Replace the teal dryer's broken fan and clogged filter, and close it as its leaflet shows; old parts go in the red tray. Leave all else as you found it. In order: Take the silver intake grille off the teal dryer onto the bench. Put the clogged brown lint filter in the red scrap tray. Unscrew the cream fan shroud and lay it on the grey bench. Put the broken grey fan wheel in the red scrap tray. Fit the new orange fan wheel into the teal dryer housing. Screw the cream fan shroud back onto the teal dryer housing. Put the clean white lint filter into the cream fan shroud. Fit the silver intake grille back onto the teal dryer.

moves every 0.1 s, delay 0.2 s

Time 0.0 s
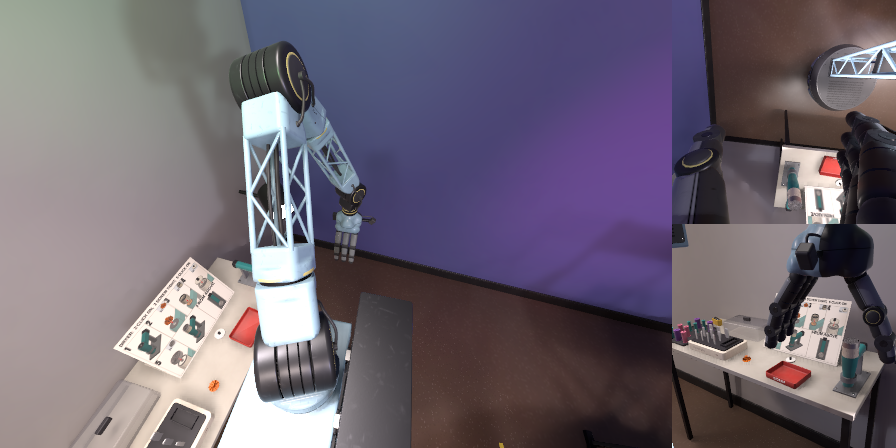C547 R514706425500600500479500402152t500408676i530590678m500590678r470590678e473538380

hold
Ri500503499r500503499
Ri500513494r500513494
Ri500520490r500520490
Ri500528482r500528482
Ri500522485r500522485
Ri500515489r500515489
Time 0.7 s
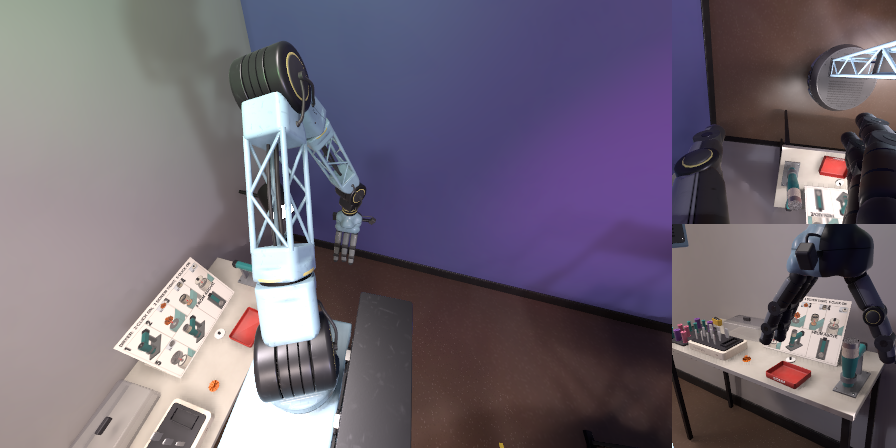C547 R514706425500600500479500402152t500408676i530605672m500590678r470605672e473538380

Ri500508494r500508494
hold
hold
R490502500500496500500t500504500m500497500
R475505501500490500500t500507500m500493500
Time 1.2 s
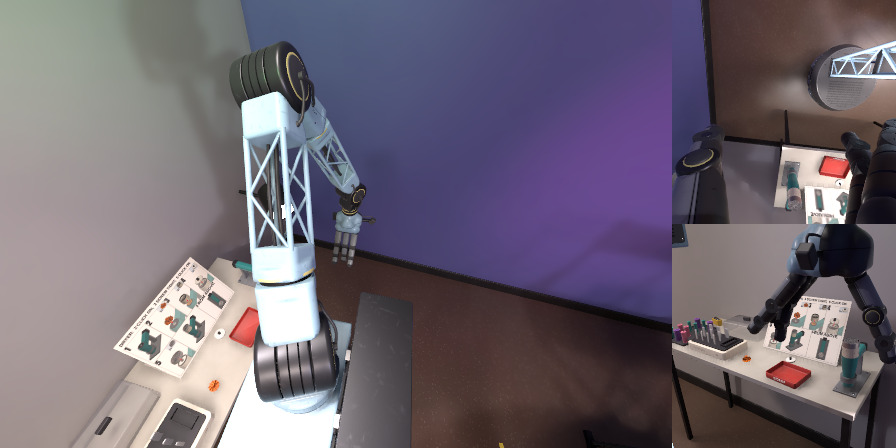C547 R514706425500600500479500402152t500407676i530624658m500590678r470624658e473538380

R458509503500482500500t500510500m500490500
R447511503500476500500t500511500m500489500
R442513503500473500500t500510499m500490499
R441513504500472500500t500508499m500489499
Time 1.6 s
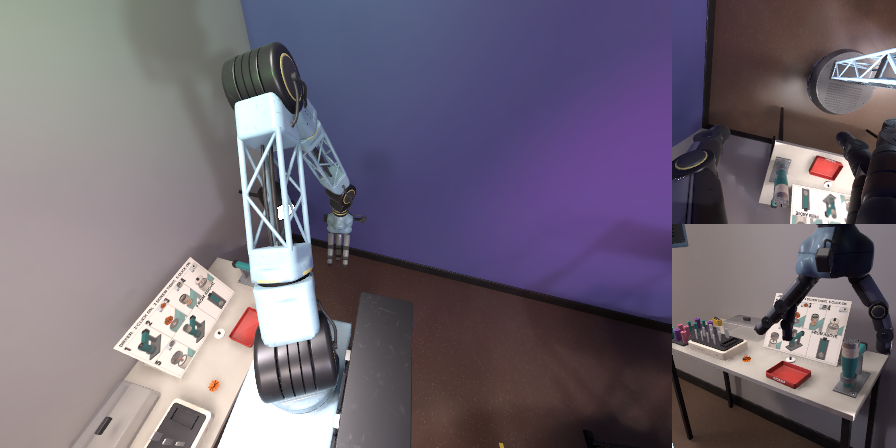C547 R503708425500600500497500400143t500416676i530624658m500581679r470624658e469538380

R441514504500472500500t500507499m500489499e479506501
R440514504500472500500t500506500m500489500
R440513504500472501500t500507500m500489500
R441513504500472501500t500507500m500489500
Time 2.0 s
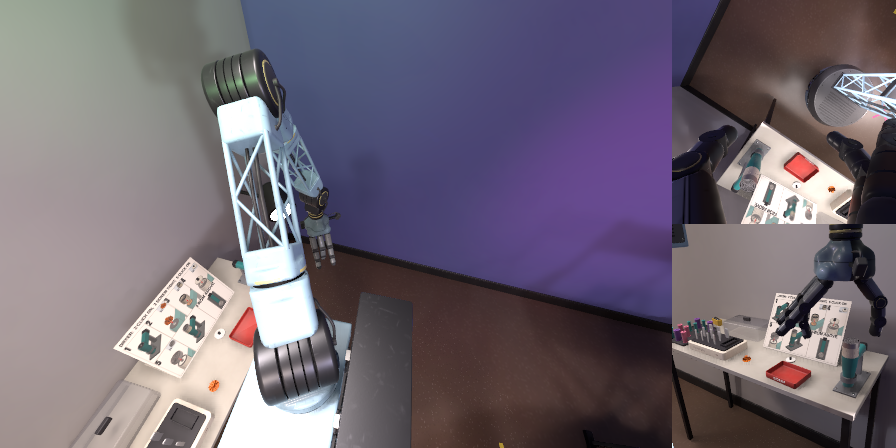C547 R480714427500600499535499406119t500425676i530624658m500568678r470624658e460540380

R441513503500473501500t500508500m500489500
R441513503501473500500t500509500m500488500
R441512504501472500500t500509500m500494500e475512500
R442513504500472500500t500509500m500495500
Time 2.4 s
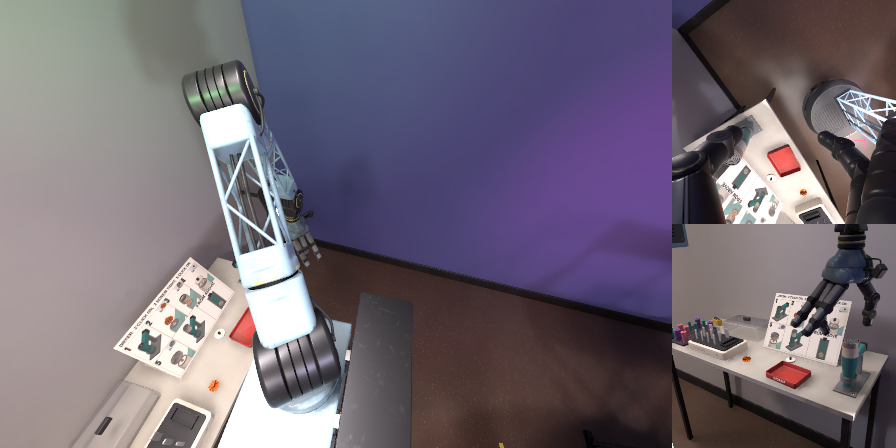C547 R455719428500600499568499427099t500433676i530624658m500555678r470624658e449544380

R442514504500473501500t500509500m500497500
R442515503500473501500t500509500
R441515502501472501500t500504500m500499500
R442516502501472501500t500504500i500499500m500489499r500499500
